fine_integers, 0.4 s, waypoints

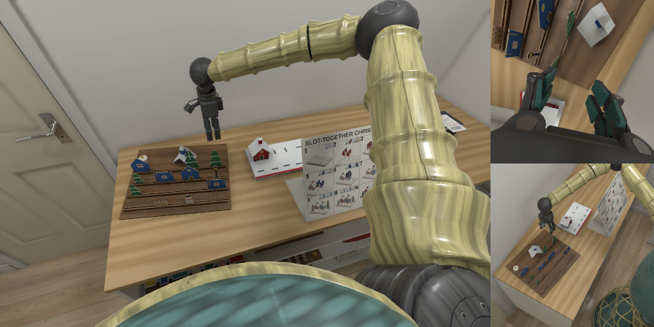R 795 -186 167, -1 0 -100, 99 -16 -1, 65. Base. Head -24 49. Camera 122 -32 741, 61 -26 -75, -40 -92 0
79480,-18554,16672,-23845,-20367,163,6473,0,0,0,-4107,8472

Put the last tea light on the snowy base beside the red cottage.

85012,-4348,13814,-23893,-20362,60,6475,7,1,2,-4098,8471
